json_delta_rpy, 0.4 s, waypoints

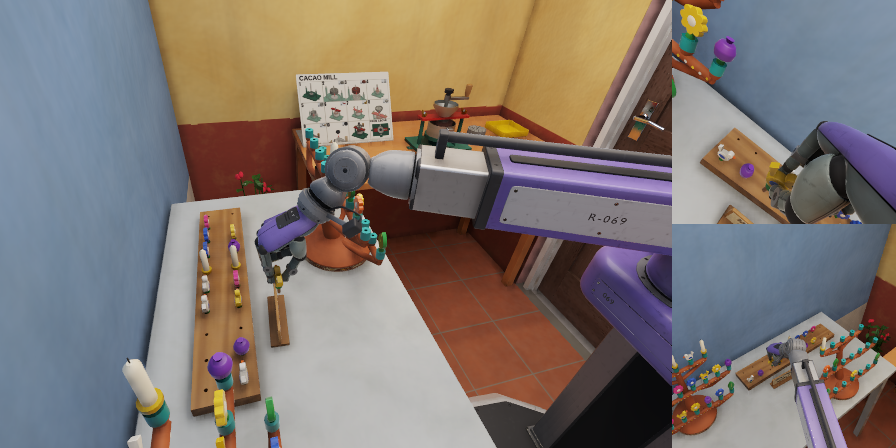R 680 -195 1010, 5 0 -100, 100 8 5, 0, tips 15 39 121, 16 63 122, 7 32 70, -8 28 65, -17 31 56. Base. Camera 683 267 1468, -17 -78 -60, -98 18 4

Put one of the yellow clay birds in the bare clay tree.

{"arm": {"position": {"x": -105.0, "y": -59.9, "z": 93.4}, "rotation": {"roll": -0.4, "pitch": 0.0, "yaw": -0.1}, "thumb": {"thumb_x": 1.8, "thumb_y": 10.9, "thumb_z": -4.4}, "index": {"index_x": 1.6, "index_y": -12.7, "index_z": -3.0}, "middle": {"middle_x": -0.1, "middle_y": -0.1, "middle_z": -0.2}, "ring": {"ring_x": -0.1, "ring_y": 0.2, "ring_z": -1.7}, "little": {"little_x": 0.4, "little_y": 0.0, "little_z": 0.8}}, "base": {"forward": -0.1, "left": 0.3, "turn_left": 0.0}}
